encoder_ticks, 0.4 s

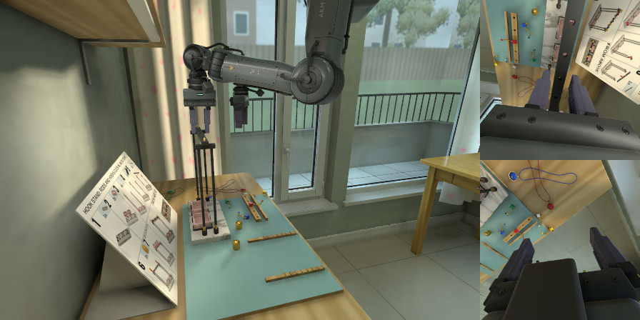R joints -14 2 -9 115 -3 -101 12, 343 -189 307, 0 0 -100, 0 -100 0, 94. L joints -2 6 -23 111 19 -104 -57, 398 143 339, 5 -2 -100, 88 47 4, 32. Torso joints 770. Base. Camera 87 859 472, 24 -93 -30, -97 -24 -2
1888,2068,1943,3358,2014,899,2188,94,2026,2117,1783,3307,2266,863,1404,32,770,0,0,2048

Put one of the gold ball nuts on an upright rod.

1888,2068,1942,3358,2014,899,2188,94,1948,2150,1769,3426,2287,917,1447,39,770,0,0,2048
